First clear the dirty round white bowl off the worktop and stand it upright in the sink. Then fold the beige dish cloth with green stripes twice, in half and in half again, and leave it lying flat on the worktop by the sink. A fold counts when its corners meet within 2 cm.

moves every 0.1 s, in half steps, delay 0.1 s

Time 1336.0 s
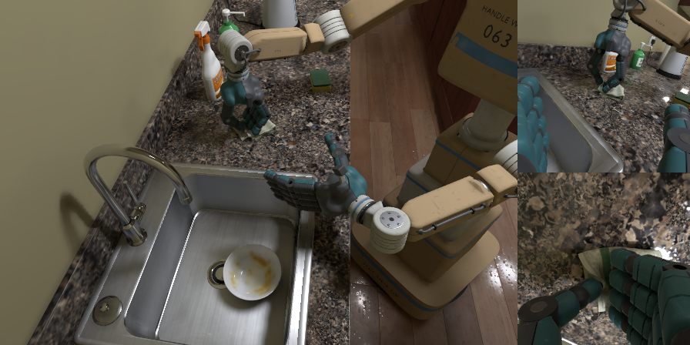C551 R473685456499600500592501540010t500483678i543518682m514518682r486518682l457518682e546634495 L515665391442511581578477559156t500597680i543407683m514407683r486407683l457407683e631648367

hold
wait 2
R504498498501500499500i500500501m500500501r500500501l500500501
R506498500501500496500
R506500500504500490500i500501500m500501500r500501500l500501500
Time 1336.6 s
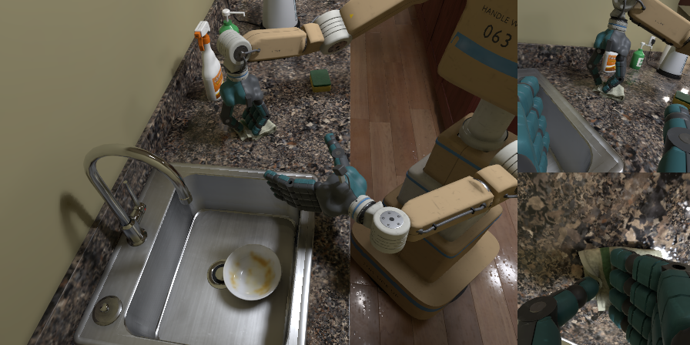C551 R473685455500600500592500540013t500479680i543519683m514519683r486519683l457519683e545634495 L515665391442511581578477559156t500597680i543407683m514407683r486407683l457407683e631648368

R503502500508500483500t500503500i500499500m500499500r500499500l500499500
R501502496510500477500t500506498i500498499m500498499r500498499l500498499
R503500497510500477500t500509497i500497499m500497499r500497499l500497499
R504500498511500480500
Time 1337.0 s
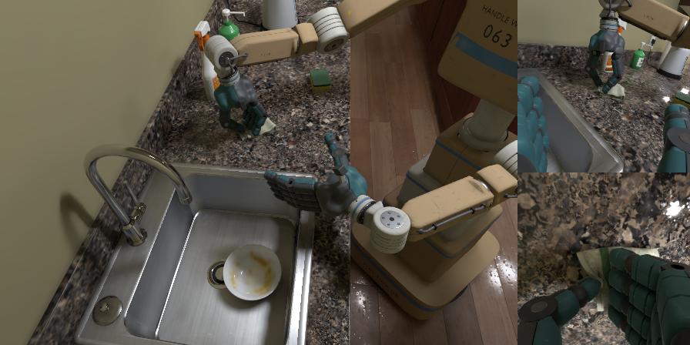C551 R473686455517598507590482539008t500483679i543517683m514517683r486517683l457517683e539625483 L515665391442511581578477559156t500597680i543407683m514407683r486407683l457407683e631648368

R504500501509500481500t500506498i500498500m500498500r500498500l500498500
R509496502507500487500i500498500m500498500r500498500l500498500e471400419
R514492502505500494500e482428446
Rt500501500
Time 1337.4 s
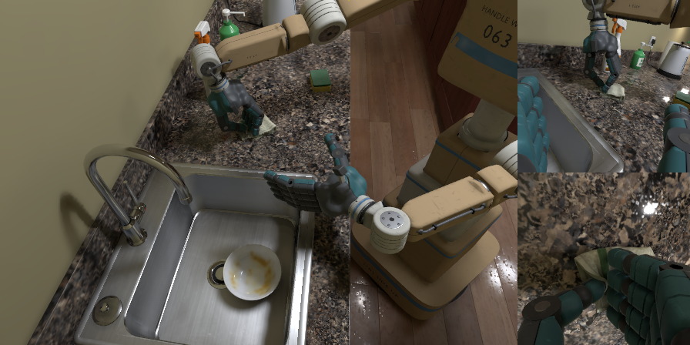C551 R472687455528595511587470538001t500488677i543515683m514515683r486515683l457515683e534611471 L515665391442511581578477559156t500597680i543407683m514407683r486407683l457407683e631649368

Rt500500501
Rt500499501
Rt500498501
hold
R516496504t500505498i500497499m500497499r500497499l500497499
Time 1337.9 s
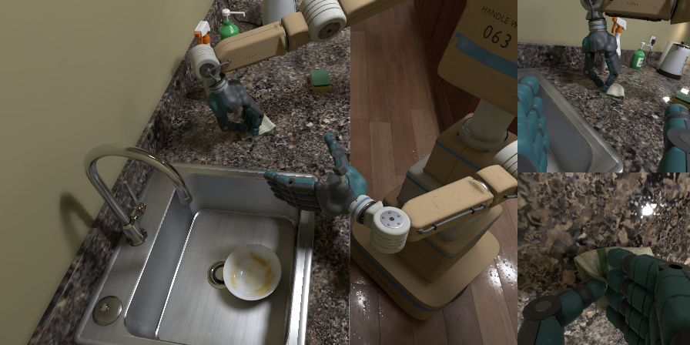C551 R472687455528595512587469538001t500488678i543515683m514515683r486515683l457515683e534608469 L515665391442511581578477559156t500597680i543407683m514407683r486407683l457407683e632649368

R519496504t500512494i500494498m500494498r500494498l500494498
Rt500515493i500493498m500493498r500493498l500493498
Ri500494498m500494498r500494498l500494498
hold
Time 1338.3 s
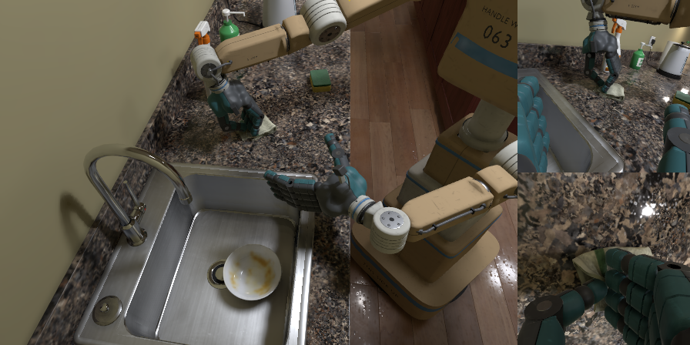C551 R473687455528595513588470538000t500492676i543512682m514512682r486512682l457512682e534611471 L515665391442511581578477559156t500597680i543407683m514407683r486407683l457407683e631649368

Ri500494498m500494498r500494498l500494498
hold
hold
Rt500511495
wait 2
R514494502499500501500
R514490502497500503500
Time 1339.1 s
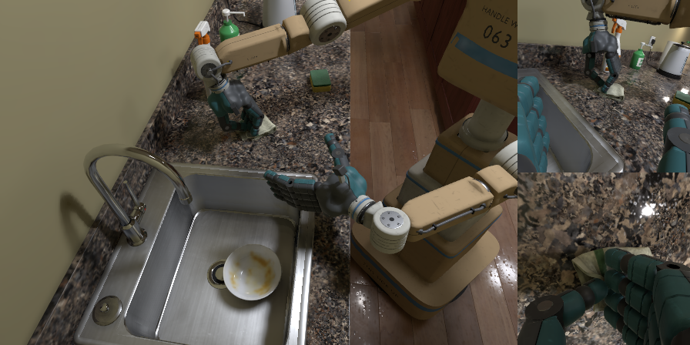C551 R473687455528595512588470538000t500492676i543512682m514512682r486512682l457512682e534611471 L515665391442511581578477559156t500597680i543407683m514407683r486407683l457407683e631649368

R513488504
R513488504499500504500
R513486501497500506500
R511488502
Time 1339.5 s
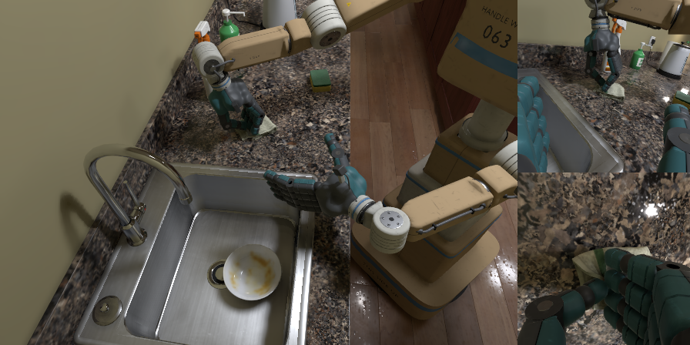C551 R473685455525596512588472538000t500492676i543511682m514512682r486512682l457511682e536616475 L515665391442511581578477559156t500597680i543407683m514407683r486407683l457407683e631649368

R507486504497500503500
R507486501497500503500
R507488501499500504500
R507490501499500504500
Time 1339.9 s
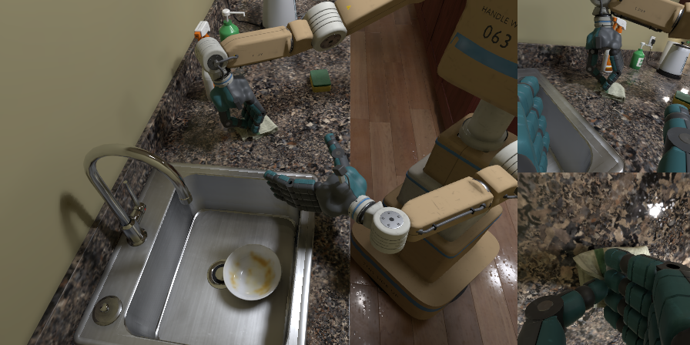C551 R473684456522597510589475539000t500492676i543511682m514512682r486511682l457511682e537620479 L515665391442511581578477559156t500597680i543407683m514407683r486407683l457407683e631649368

R509490502
hold
hold
hold
hold
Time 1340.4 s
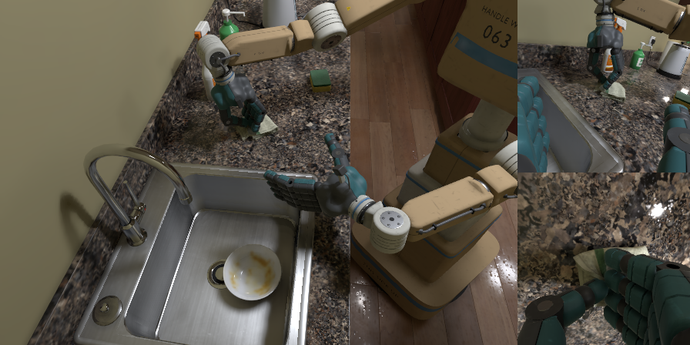C551 R474683456521597510589477539000t500492676i543511682m514511682r486511682l457511682e538622481 L515665391442511581578477559156t500597680i543407683m514407683r486407683l457407683e631649368

hold
hold
R508496500
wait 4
R507494501
hold
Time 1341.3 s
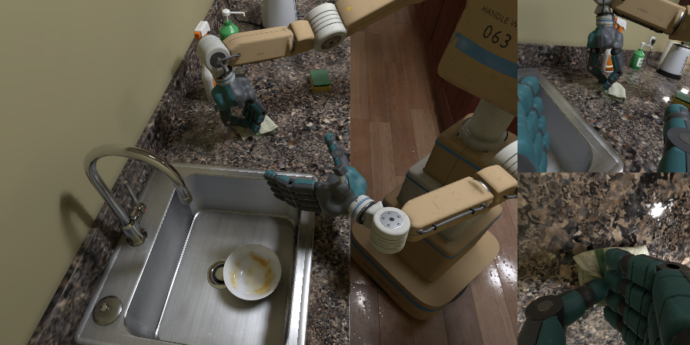C551 R474683456521597510589477539000t500492676i543511682m514511682r486511682l457511682e538622481 L515665391442511581578477559156t500597680i543407683m514407683r486407683l457407683e632649368

hold
hold
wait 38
R506492500499502501500
R506490500497502503500
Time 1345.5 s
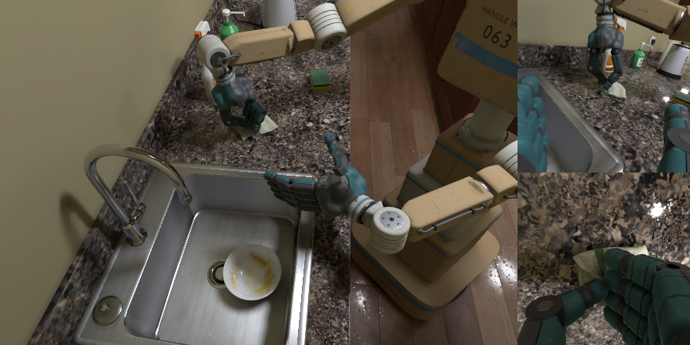C551 R474683456521597509589477539000t500492676i543511682m514511682r486511682l457511682e538623481 L515665391442511581578477559156t500597680i543407683m514407683r486407683l457407683e631649368

R506488503497500506500
R506486503497500506500
R509484502497500506500
R510486504496500507500
